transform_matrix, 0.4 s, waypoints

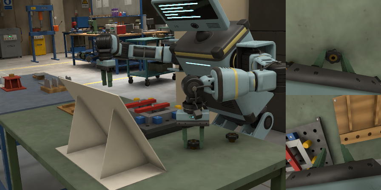R 538 -270 145, 0 0 -100, 1 -100 0, 46. L 555 377 17, 0 0 -100, 71 -70 -1, 44. Base. Camera 1335 1242 465, -54 -81 -22, -83 56 -5
right matrix: 1.000 0.008 -0.001 0.538 0.008 -1.000 0.000 -0.270 -0.001 0.000 -1.000 0.145; gripper: 0.046
left matrix: 0.702 0.712 -0.004 0.555 0.712 -0.702 0.004 0.377 0.000 -0.006 -1.000 0.017; gripper: 0.044
base: 0.000 0.000 0.000

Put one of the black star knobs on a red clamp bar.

left matrix: 0.702 0.712 -0.005 0.558 0.712 -0.702 0.003 0.379 -0.001 -0.006 -1.000 0.084; gripper: 0.034
